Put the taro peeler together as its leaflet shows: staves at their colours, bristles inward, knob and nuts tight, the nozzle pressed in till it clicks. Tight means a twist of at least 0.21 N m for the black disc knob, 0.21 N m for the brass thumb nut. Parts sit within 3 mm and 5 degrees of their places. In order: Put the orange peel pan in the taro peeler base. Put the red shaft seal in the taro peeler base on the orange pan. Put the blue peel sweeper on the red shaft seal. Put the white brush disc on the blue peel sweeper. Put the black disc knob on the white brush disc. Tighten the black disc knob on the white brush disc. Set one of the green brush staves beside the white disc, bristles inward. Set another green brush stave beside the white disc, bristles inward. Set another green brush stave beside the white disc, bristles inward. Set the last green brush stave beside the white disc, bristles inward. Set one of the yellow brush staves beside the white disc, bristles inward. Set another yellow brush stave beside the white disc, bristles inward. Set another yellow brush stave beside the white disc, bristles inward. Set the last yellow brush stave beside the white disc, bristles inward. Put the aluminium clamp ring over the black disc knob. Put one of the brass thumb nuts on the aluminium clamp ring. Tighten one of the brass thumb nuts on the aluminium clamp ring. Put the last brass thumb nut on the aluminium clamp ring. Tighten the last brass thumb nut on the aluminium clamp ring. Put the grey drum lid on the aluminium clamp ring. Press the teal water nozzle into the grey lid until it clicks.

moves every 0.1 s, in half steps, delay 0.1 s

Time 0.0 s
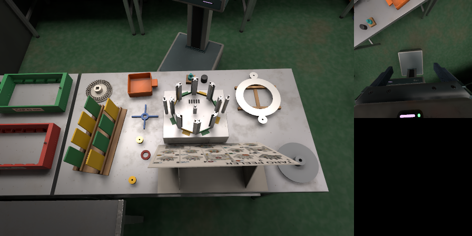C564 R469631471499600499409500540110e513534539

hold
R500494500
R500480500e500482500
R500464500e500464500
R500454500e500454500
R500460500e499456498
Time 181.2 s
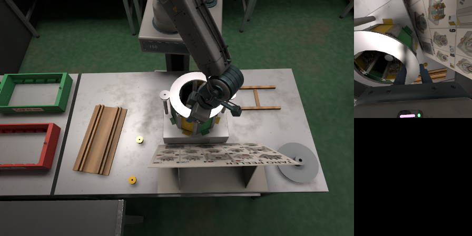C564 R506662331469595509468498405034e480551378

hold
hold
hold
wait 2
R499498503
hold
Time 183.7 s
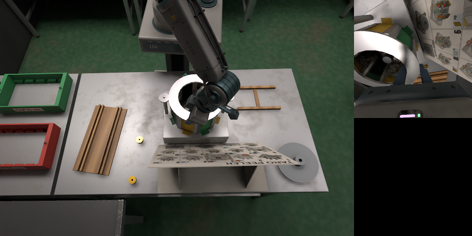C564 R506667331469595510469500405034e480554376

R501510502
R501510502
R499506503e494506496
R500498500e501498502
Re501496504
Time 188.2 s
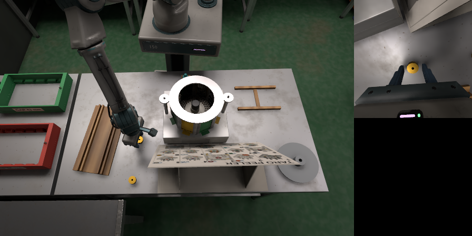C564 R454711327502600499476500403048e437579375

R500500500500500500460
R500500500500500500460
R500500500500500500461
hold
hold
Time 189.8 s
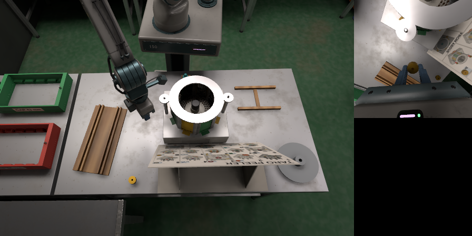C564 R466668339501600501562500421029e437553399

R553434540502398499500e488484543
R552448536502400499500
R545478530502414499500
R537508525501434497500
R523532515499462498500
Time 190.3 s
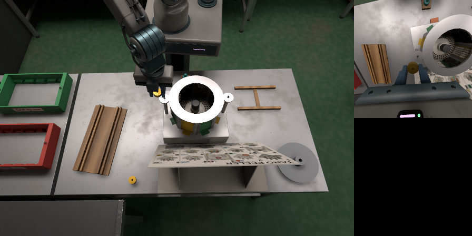C564 R477653349499600502600501497029e435549408

R508536504499484498500
R501526502500496500500
hold
hold
hold
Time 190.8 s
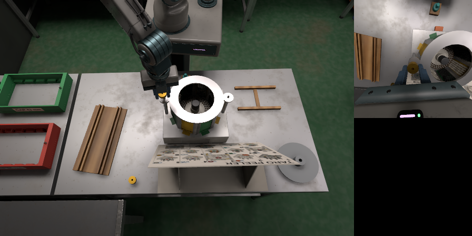C564 R479660350500600502599500515029e433553405

R502502499
R506504498
R508506499
R506508500
R503510501
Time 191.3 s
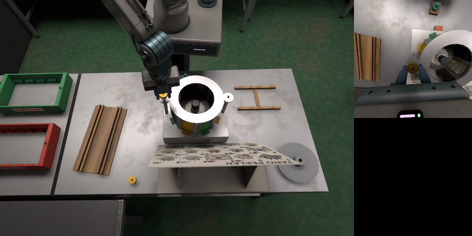C564 R480660350500600502599500515029e433553404

R502512499
R502510499
R502510499
R502508499
R502510499
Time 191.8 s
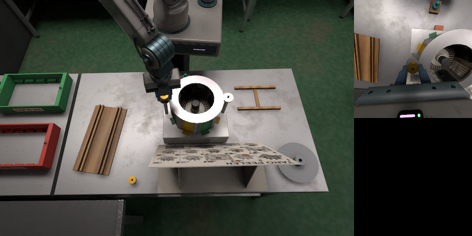C564 R480663350500600502599500514029e433554402

R500500500
R502500499
hold
hold
hold
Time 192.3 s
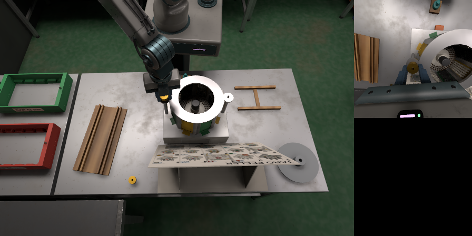C564 R480663350500600502599500514029e433554402

hold
R500500500500550500500
R496502501500600500500
R496502501500624500500
R496502501500626500500
R497502503500626500500
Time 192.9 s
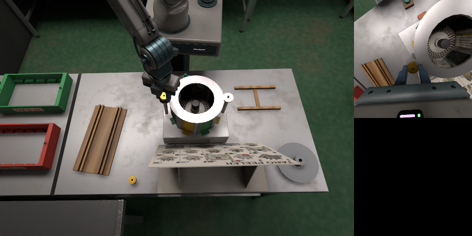C564 R481664351501600502586500449029e440548402

R497502503500624500500e551470505
R499502504500624500500
R500502506500626500500
R502502506500626500500
R502502506500624500500
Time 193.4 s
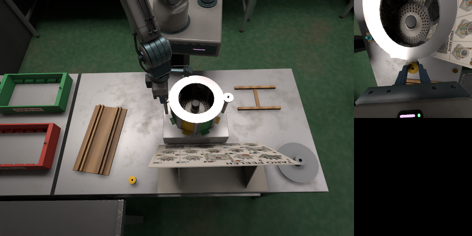C564 R483664351502600500492500400029e454540404

R504502505500624500500
R506502504501624502500e542488499
R506502504501626502500
R505502502500626500500
R505502502500624500500
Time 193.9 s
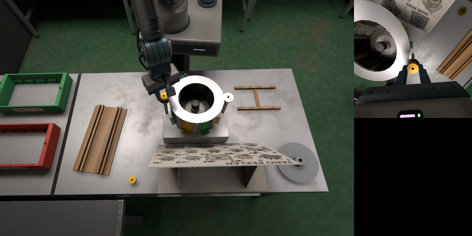C564 R484664349500600498407499464029e466536404

R507502502500624500500
R506502500500624500500
R506502500500624500500
R506502500500626500500
R504502499500626500500
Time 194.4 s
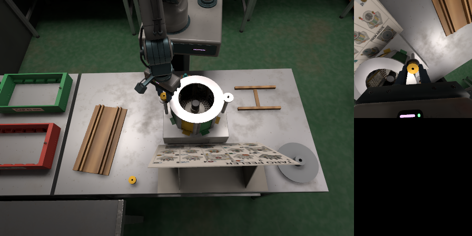C564 R482664348498600499427500568029e476534404

R504502499500624500500e525500493
R504502499500624500500
R501502497500624500500
R501502497500626500500
R501502497500626500500
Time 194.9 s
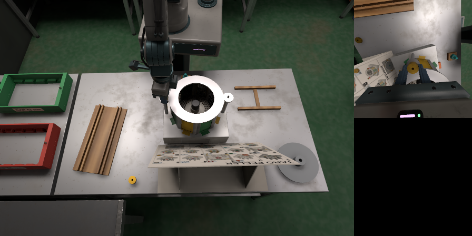C564 R481664348498600501530500595029e484534402

R500502500500624500500
R498502501500624500500
R498502501500622500500
R498502501500610500500
R499502503500598500500e545506494
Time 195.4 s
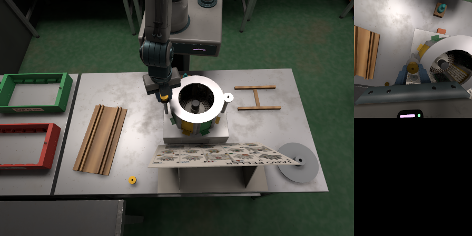C564 R480664350500600502599500516029e492534401

R499500503500580500500e559510493
R501500502500546500500
R501500502500516500500
hold
hold
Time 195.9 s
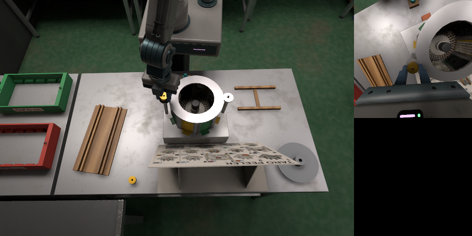C564 R481664351501600501595500470029e501536400

R502500506500450500515e503500501
R501500508500400500514
R500500506500376500500
R497500503500374500500
R499502503500374500500
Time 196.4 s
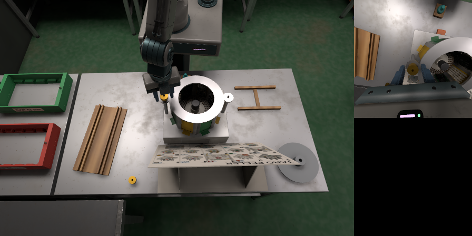C564 R480664351500600502593500536043e499535401

R503500501500374500500
R502500499500374500500
R500498500502376499500
R498500501502376499500
R500500500500376500500
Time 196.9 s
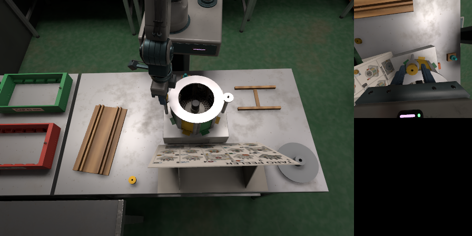C564 R480664349498600501508499600043e491534402

R500500500500376500500
R500498500500374500500
R500500500502374499500
R500500500502376499500
R500500500500376500500
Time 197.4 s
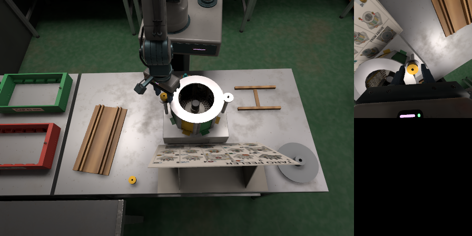C564 R482664348498600499413499550043e483534403

R500498500499376498500
R498500501500376500500
R497500499500374500500
R500500500500374500500
R500500500500376500500e460508502
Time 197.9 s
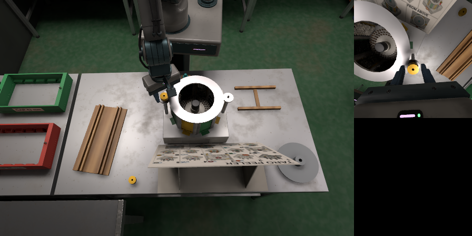C564 R484664349500600498417499444043e476534403

R500500500500376500500
R500500500502376499500
R500500500500376500500
R500500500500376500500
R498500501500374500500
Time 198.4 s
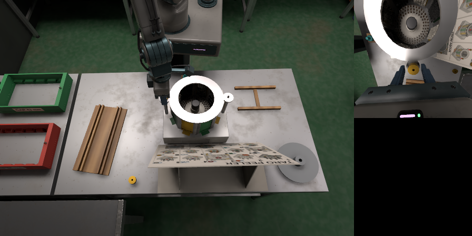C564 R483664351502600500514500401043e466536403

R499500498500374500500
R500500500500376500500
R500500500500376500500
R501500502502376499500e434530499
R500500500501384497500
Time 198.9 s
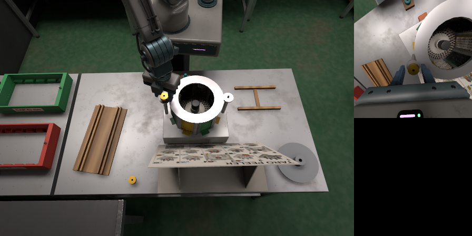C564 R481664352500600502596500470043e455540404

R497500499499426498500
R500502500500478500474
R503502501500544500500
R499502498500596500500
R497502499500622500500
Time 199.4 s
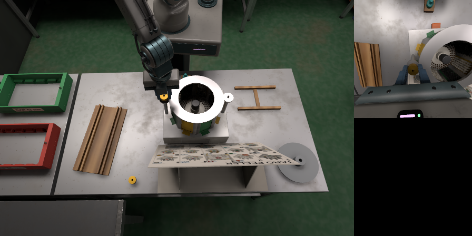C564 R481664352501600502600499492027e447544403

R497502499500628500500
R497502499501628502500
R497502499501628502500
R498502501501628502500
R496502501501628502500
